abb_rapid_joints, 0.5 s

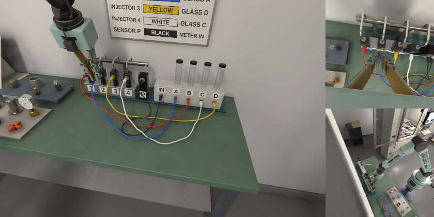R joints 23 32 108 17 24 -38, 796 -282 145, 30 0 -95, 0 -100 0, 12. Torso joints 129. Base. Camera 160 -681 508, 78 11 -61, 16 -99 3
MoveAbsJ [23.0,32.5,108.0,17.1,24.2,-37.8], vmax, fine, tool0;
g_MoveTo 11.9;
Set_torso [129.2];
Set_base [0.0,0.0,0.0];

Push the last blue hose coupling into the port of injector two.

MoveAbsJ [22.6,32.9,106.6,14.4,25.7,-34.4], vmax, fine, tool0;
g_MoveTo 0.2;
Set_base [0.1,0.0,0.0];
